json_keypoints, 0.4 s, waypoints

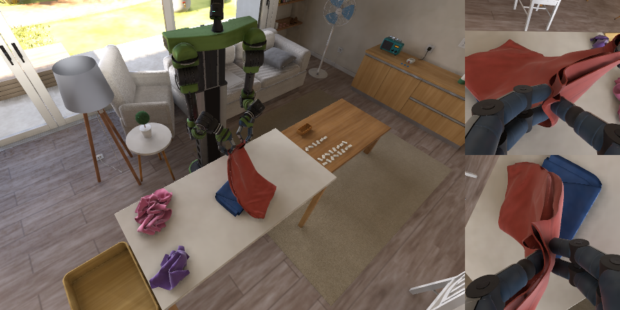R 490 -189 1116, 32 21 -92, -56 -75 -36, 0, tips 0 -2 144, 12 15 145, -12 14 146. L 437 -53 1090, 67 -42 -61, -31 -91 29, 0, tips 0 16 143, 12 0 145, -12 1 145. Base. Camera 1282 -689 2140, -56 36 -75, 50 87 5
{"right": {"points": [452.2, -214.5, 1226.4, 496.0, -181.8, 1119.2, 484.9, -196.8, 1111.9], "thumb": [0.0, -1.5, 143.7], "index": [11.5, 14.5, 145.1], "middle": [-11.5, 13.8, 145.7]}, "left": {"points": [356.7, -2.4, 1163.1, 434.2, -62.2, 1093.0, 440.3, -44.1, 1087.1], "thumb": [0.0, 15.8, 143.3], "index": [11.5, -0.4, 145.3], "middle": [-11.5, 1.5, 145.5]}, "base": [0.0, 0.0, 0.000]}

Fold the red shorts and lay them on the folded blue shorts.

{"right": {"points": [446.8, -240.1, 1227.3, 490.5, -207.3, 1120.0, 479.3, -222.4, 1112.7], "thumb": [0.0, 25.3, 123.6], "index": [11.5, -8.6, 134.4], "middle": [-11.5, -10.1, 134.2]}, "left": {"points": [348.5, -31.9, 1157.2, 430.4, -85.3, 1086.8, 435.3, -66.7, 1081.4], "thumb": [0.0, -13.1, 127.1], "index": [11.5, 21.5, 131.6], "middle": [-11.5, 24.7, 130.3]}, "base": [-0.1, 0.1, 0.000]}
